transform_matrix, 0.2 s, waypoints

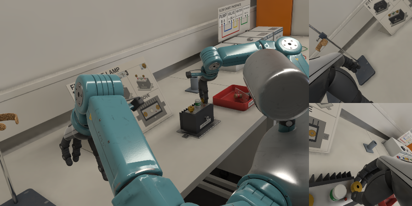R 572 -288 108, 0 0 -100, 66 -75 0, 17, tips 12 30 124, 23 63 125, 6 61 124. L 428 398 232, 0 0 -100, -100 0 0, 96, tips 15 12 123, 21 -106 124, 4 -106 125. Base. Camera -79 705 603, 63 -67 -39, -75 -65 -10
right matrix: 0.754 0.657 -0.002 0.572 0.657 -0.754 0.003 -0.288 0.000 -0.004 -1.000 0.108; gripper: 0.017; thumb: 0.012 0.030 0.124; index: 0.023 0.063 0.125; middle: 0.006 0.061 0.124
left matrix: 0.001 -1.000 0.001 0.428 -1.000 -0.001 0.002 0.398 -0.002 -0.001 -1.000 0.232; gripper: 0.096; thumb: 0.015 0.012 0.123; index: 0.021 -0.106 0.124; middle: 0.004 -0.106 0.125
base: 0.000 0.000 0.000

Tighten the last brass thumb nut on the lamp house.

right matrix: 0.974 0.225 0.000 0.574 0.225 -0.974 0.004 -0.289 0.001 -0.004 -1.000 0.107; gripper: 0.005; thumb: 0.017 0.035 0.123; index: 0.023 0.061 0.124; middle: 0.006 0.063 0.125
left matrix: 0.000 -1.000 0.000 0.429 -1.000 0.000 0.001 0.398 -0.001 0.000 -1.000 0.232
base: 0.000 -0.001 0.000
